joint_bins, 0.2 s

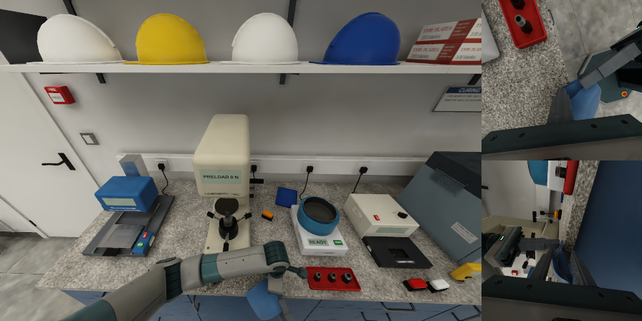R joints -40 6 -7 100 -23 28 110, 336 -147 866, 94 34 -7, -6 -2 -100, 45. L joints 37 3 -78 100 36 -95 -16, 399 -132 881, 4 -13 -99, -98 17 -6, 0. Torso joints 915. Camera 141 2 1659, 83 2 -56, 3 -100 0

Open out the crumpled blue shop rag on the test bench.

128 128 129 126 129 132 127 83 128 128 128 128 128 128 128 3 128
